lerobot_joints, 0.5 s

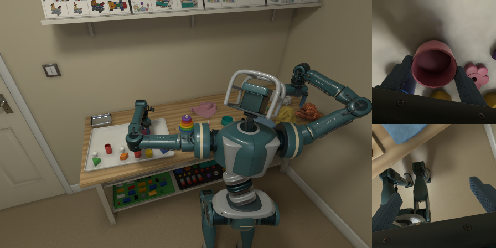R joints 0 122 38 115 -44 105 -138, 285 -303 289, 0 0 -100, 0 -100 0, 110. L joints 118 93 -112 93 -91 97 -50, 355 559 52, 0 0 -100, -77 -64 0, 68. Torso joints 255. Base. Camera -743 277 909, 81 1 -59, 0 -100 -1
{"right_j1.pos": 0.2, "right_j2.pos": 121.8, "right_j3.pos": 38.4, "right_j4.pos": 114.5, "right_j5.pos": -43.5, "right_j6.pos": 105.3, "right_j7.pos": -137.5, "right_grip.pos": 100, "left_j1.pos": 118.2, "left_j2.pos": 92.7, "left_j3.pos": -111.6, "left_j4.pos": 92.6, "left_j5.pos": -91.1, "left_j6.pos": 96.7, "left_j7.pos": -50.3, "left_grip.pos": 62, "t1.pos": 255.0, "forward.pos": 0.0, "left.pos": 0.0, "turn_left.pos": 0.0}

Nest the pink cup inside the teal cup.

{"right_j1.pos": 0.2, "right_j2.pos": 121.8, "right_j3.pos": 38.4, "right_j4.pos": 114.5, "right_j5.pos": -43.5, "right_j6.pos": 105.3, "right_j7.pos": -137.5, "right_grip.pos": 100, "left_j1.pos": 121.0, "left_j2.pos": 88.8, "left_j3.pos": -104.8, "left_j4.pos": 90.8, "left_j5.pos": -89.2, "left_j6.pos": 106.2, "left_j7.pos": -48.5, "left_grip.pos": 57, "t1.pos": 255.1, "forward.pos": 0.0, "left.pos": 0.2, "turn_left.pos": 0.0}
